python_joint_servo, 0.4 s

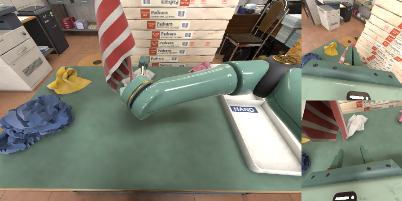R joints 98 11 -94 115 70 -110 130, 514 47 977, 77 16 -62, 20 -98 0, 50. L joints 150 4 -102 67 116 -128 127, 598 107 1370, 75 51 -42, 56 -83 0, 2. Torso joints 262. Base. Head 0 48. Camera 177 0 1295, 67 0 -74, 0 -100 0
right.servo_j([1.718, 0.185, -1.643, 2.010, 1.228, -1.927, 2.273])
right.gripper.move(0.050)
left.servo_j([2.613, 0.078, -1.774, 1.170, 2.029, -2.227, 2.211])
left.gripper.move(0.002)
torso.move(0.262)
base.move(0.000, 0.000, 0.000)
head.move(0.001, 0.836)

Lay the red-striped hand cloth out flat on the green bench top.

right.servo_j([1.701, 0.133, -1.642, 1.875, 1.111, -1.838, 2.184])
left.servo_j([2.613, 0.078, -1.775, 1.170, 2.030, -2.228, 2.213])
left.gripper.move(0.001)
head.move(0.000, 0.836)
